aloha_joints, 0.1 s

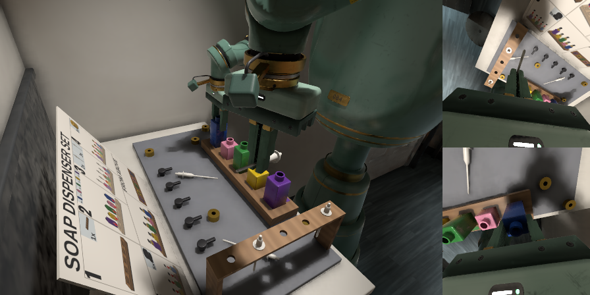R joints 13 40 -33 114 83 -122 83, 333 -257 122, 0 0 -100, 0 -100 0, 41. L joints 106 24 -122 87 -96 77 -125, 489 141 282, 0 1 -100, 34 -94 -1, 3. Torso joints 516. Base. Camera 687 368 493, -42 -73 -54, -88 48 4
[1.843, 0.413, -2.134, 1.525, -1.681, 1.344, -2.184, 0.03, 0.230, 0.705, -0.582, 1.997, 1.441, -2.130, 1.448, 0.37, 0.516, 0.000, 0.000, 0.000]

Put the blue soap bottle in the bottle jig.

[1.842, 0.413, -2.134, 1.524, -1.681, 1.344, -2.185, 0.00, 0.224, 0.700, -0.581, 1.988, 1.422, -2.114, 1.431, 0.28, 0.516, 0.000, 0.000, 0.000]
